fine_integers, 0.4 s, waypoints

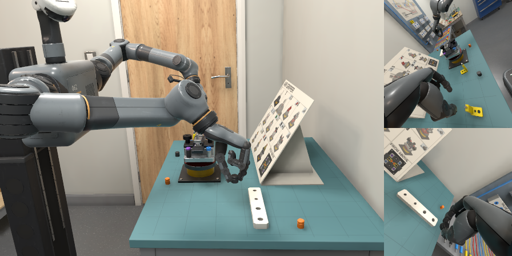R 609 -306 133, 3 -17 -98, 100 0 3, 2, tips 16 33 123, 25 59 125, 6 45 64, -14 43 56. L 473 294 132, 1 0 -100, -43 90 0, 17, tips 17 -23 124, 26 -69 125, 6 -44 75, -13 -40 67. Base. Camera 584 -1019 467, -10 95 -28, 99 8 -6
60921,-30602,13253,21218,21110,-1474,229,1551,3317,12330,2459,5914,12458,560,4479,6362,-1354,4260,5621,47324,29441,13186,-6913,30555,-37,1682,1716,-2333,12366,2557,-6943,12458,560,-4387,7482,-1307,-3994,6685,0,0,0

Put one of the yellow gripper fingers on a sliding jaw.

60221,-30707,12955,21340,21164,-1864,0,2251,5317,11630,2265,3967,11631,560,4481,6353,-1343,4264,5613,46601,29522,9979,-2854,31276,-105,1774,1731,-2252,12386,2608,-7005,12468,560,-4386,7424,-1309,-3995,6703,-1,0,-2
